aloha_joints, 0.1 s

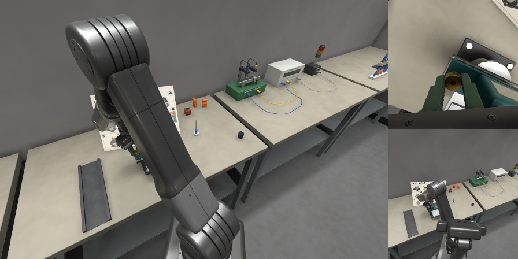R joints -55 40 93 0 47 168, 382 350 124, 0 0 -100, 93 -38 0, 25. Torso joints 539. Base. Camera -87 14 736, 72 10 -68, 14 -99 0
[-0.965, 0.703, 1.617, -0.005, 0.824, 2.927, 0.22, 0.539, 0.000, 0.000, 0.000]

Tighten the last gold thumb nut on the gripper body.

[-0.965, 0.704, 1.617, -0.005, 0.823, 2.937, 0.36, 0.539, 0.000, 0.000, 0.000]
